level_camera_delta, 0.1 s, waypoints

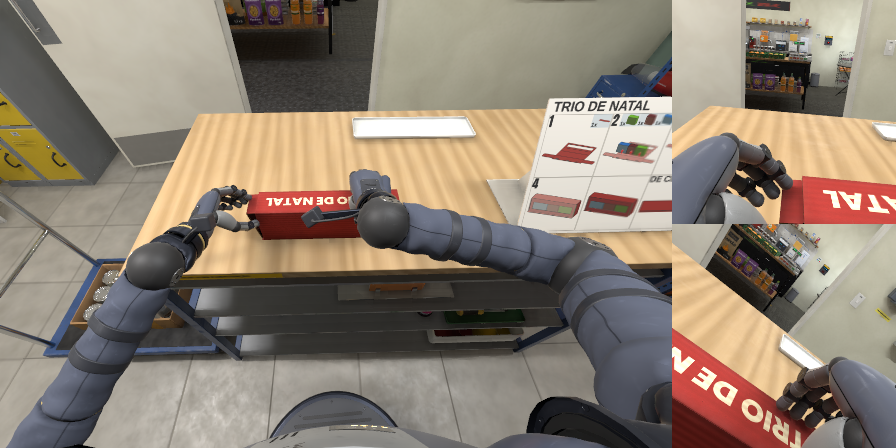R 46 455 407, -1 94 35, -3 -35 94, 54, tips 15 12 124, 21 81 125, 4 82 125, -13 81 122, -27 84 109. L -187 458 389, 57 67 48, 39 29 -87, 47, tips 15 -16 124, 21 -78 125, 5 -77 125, -13 -78 122, -28 -80 110. Base. Head -5 52. Camera 1457, 0 79 61, 100 0 0

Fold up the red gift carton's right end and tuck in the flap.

R500503500499500500499t500499500i500499500m501496500r500500500l500500500 L518500499501500481501t500500500i500499500m500500500r500500500l500500500 B500500500 E499500
